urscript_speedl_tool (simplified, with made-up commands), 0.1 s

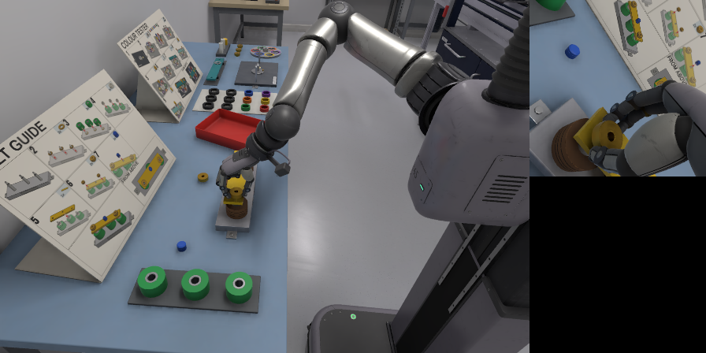R -50 509 550, 1 100 1, -100 1 -3, 21, tips 13 22 104, 20 56 105, 5 56 105, -8 34 52. Base. Camera 1396, 2 64 77, 100 -3 0

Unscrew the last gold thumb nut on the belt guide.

speedl(in_tool([0.004, 0.002, -0.006, -0.03, -0.01, -0.04]), a=5)
rq_move(184)
set_thumb([0.001, -0.047, 0.011])
set_index([-0.002, 0.031, 0.006])
set_middle([0.001, 0.027, 0.007])
set_ring([0.000, 0.000, 0.000])
set_base([0.000, 0.000, 0.00])
